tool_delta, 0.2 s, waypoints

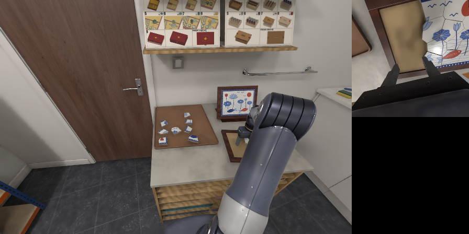R 397 598 488, 0 100 0, 100 0 6, 64. Base. Camera 1492, 0 63 77, 100 0 0

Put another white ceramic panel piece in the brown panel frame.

R516454500500500487500 B500500500
